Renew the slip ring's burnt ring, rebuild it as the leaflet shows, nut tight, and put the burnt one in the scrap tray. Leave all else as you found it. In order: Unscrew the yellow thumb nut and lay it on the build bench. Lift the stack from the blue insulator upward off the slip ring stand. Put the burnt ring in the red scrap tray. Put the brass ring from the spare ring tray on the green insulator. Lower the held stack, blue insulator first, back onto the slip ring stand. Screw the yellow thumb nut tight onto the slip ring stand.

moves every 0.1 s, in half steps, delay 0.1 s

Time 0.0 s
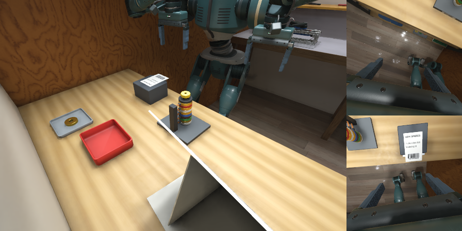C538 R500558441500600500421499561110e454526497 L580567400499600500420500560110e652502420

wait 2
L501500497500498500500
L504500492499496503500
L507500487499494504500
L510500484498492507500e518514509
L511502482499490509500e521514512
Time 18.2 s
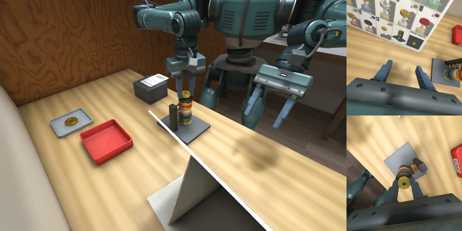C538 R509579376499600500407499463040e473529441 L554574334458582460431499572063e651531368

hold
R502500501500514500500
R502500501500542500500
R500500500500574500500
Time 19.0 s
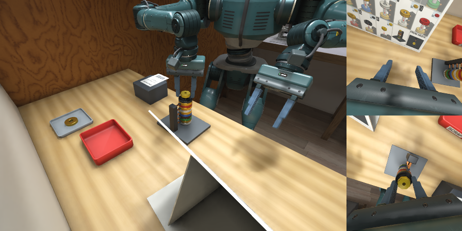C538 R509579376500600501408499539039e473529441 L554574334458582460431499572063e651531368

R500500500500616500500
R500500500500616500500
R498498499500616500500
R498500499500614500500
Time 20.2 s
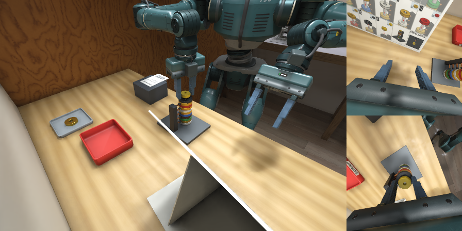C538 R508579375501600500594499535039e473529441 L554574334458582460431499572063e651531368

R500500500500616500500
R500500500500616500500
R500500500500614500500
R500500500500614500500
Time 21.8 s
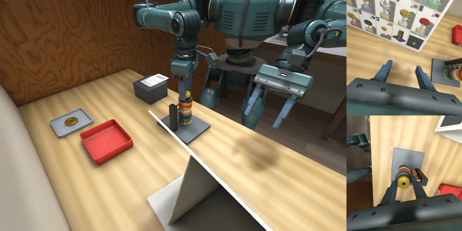C538 R508579376500600499460499408037e473528441 L554574334458582460431499572063e651531368

hold
hold
hold
R498500499500484500500
R498500499500458500500
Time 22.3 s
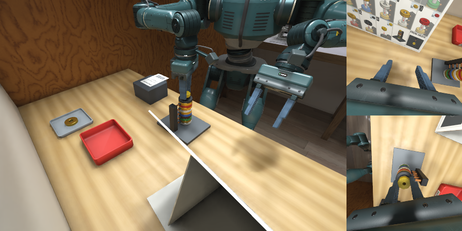C538 R508579376500600499461499408029e473528441 L554574334458582460431499572063e651531368

R498500499500428500500
R498500499500404500500
R498500499500390500500
R498498499500384500500
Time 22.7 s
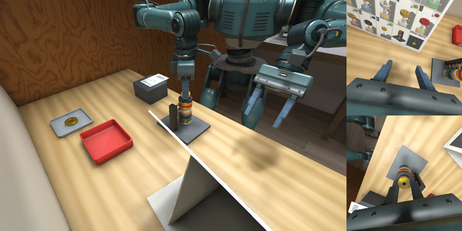C538 R508579376500600499516499401029e473528441 L554574334458582460431499572063e651531368

R498498499500384500500
R499498502500384500500
R499498502500384500500
R499498502500384500500
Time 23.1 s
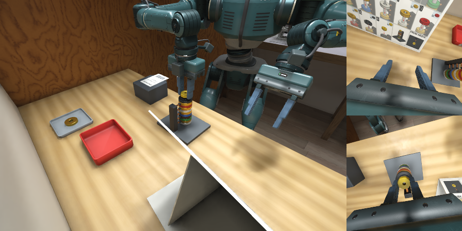C538 R508579375501600500584499445029e473529441 L554574334458582460431499572063e651531368

R499498502500384500500
R499498502500386500500
R499498502500384500500
R499498502500384500500
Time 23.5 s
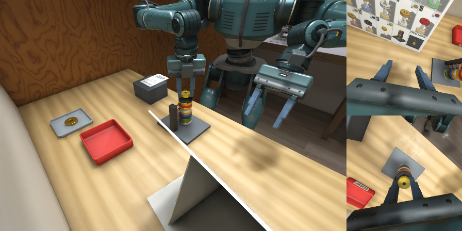C538 R509579375501600500599499514029e473529441 L554574333458582460431499572063e651531368

R499498502500384500500
R497498500500384500500
R497498500500384500500
R497498500500386500500
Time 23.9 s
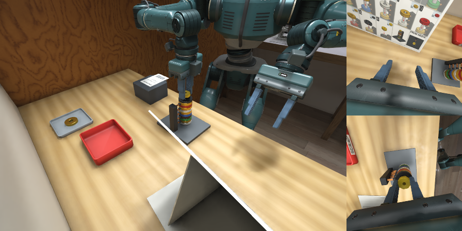C538 R509579375500600501547499588029e473529441 L554574334458582460431499572063e651531368

R497498500500386500500
R497498500500384500500
R497498500500384500500
R498498499500384500500
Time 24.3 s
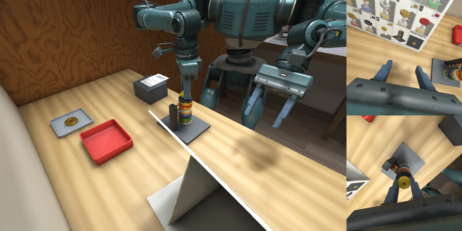C538 R509579375500600501476499597029e473529441 L554574334458582460431499572063e651531368

R498498499500386500500
R498498499500384500500
R498498499500384500500
R498498499500384500500
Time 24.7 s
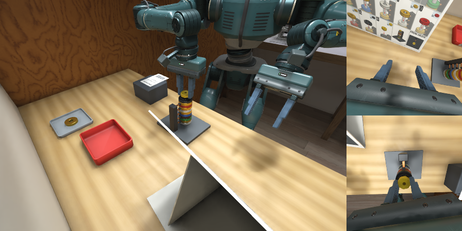C538 R509579376500600500408499539029e473529441 L554574334458582460431499572063e651531368

R498498499500394500500
R500498497500410500500e500492500 Le498500499
R500500497500440500500
R500500497500472500500
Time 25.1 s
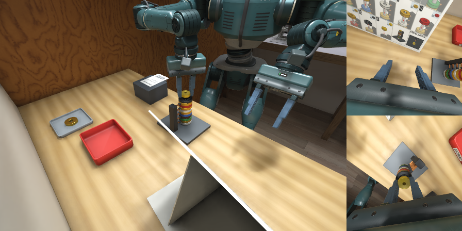C538 R509579376499600500405500470029e473529441 L554574334458582460431499572063e651531368

hold
hold
R501500498500500500515
R501500498499500502510
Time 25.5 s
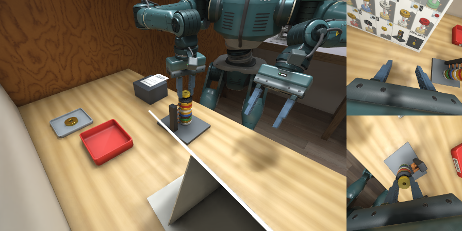C538 R509579376500600500407500463029e473528441 L554574334458582460431499572063e651531368

R500500500
hold
R500500500500506500500
R500500500500530500500
